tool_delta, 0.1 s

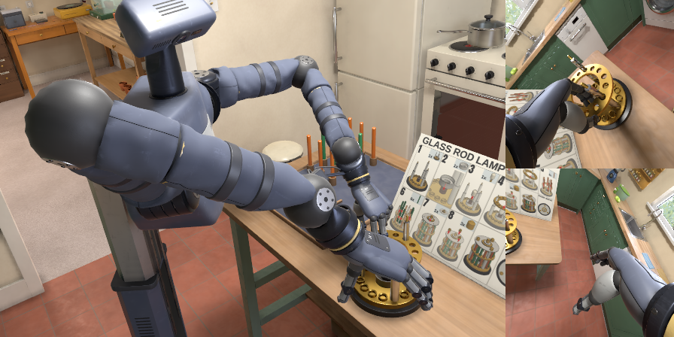R 142 552 541, 0 100 0, 100 0 -3, 96, tips 15 -12 123, 21 106 124, 4 106 125, -13 107 122, -28 104 102. L 214 762 945, 3 100 0, -45 1 89, 24, tips 16 -28 124, 24 -67 125, 8 -66 125, -11 -42 56, -22 -42 51. Base. Camera 892, -5 49 87, 99 11 0

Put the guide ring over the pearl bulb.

R500500500 L501501508500500500485t502469488i498518494m498518492r500500500l500500500 B500500500
